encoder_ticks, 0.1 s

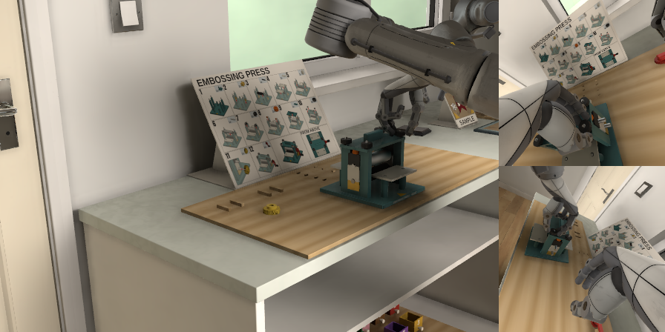R joints 89 88 -76 123 111 -50 -7, 565 -255 956, 1 0 -100, 51 86 1, 29, tips 15 28 134, 25 73 135, 7 73 135, -11 43 71. L joints 104 33 -85 127 71 -97 131, 527 -49 914, 0 -1 -100, -96 -28 0, 21, tips 15 -31 134, 26 -69 135, 7 -68 136, -11 -43 71. Torso joints 555. Base. Camera -282 1229 1281, 69 -67 -29, -70 -71 -3
3061,3046,1185,3452,3309,1478,1974,29,15,28,134,25,73,135,7,73,135,-11,43,71,3230,2427,1083,3491,2854,947,3542,21,15,-31,134,26,-69,135,7,-68,136,-11,-43,71,555,0,0,2048

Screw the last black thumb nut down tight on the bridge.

3062,3046,1185,3452,3308,1478,1974,29,15,28,134,26,73,135,7,74,135,-11,43,70,3235,2415,1084,3478,2873,928,3564,16,16,-32,134,26,-66,135,7,-66,136,-11,-43,71,555,0,0,2048
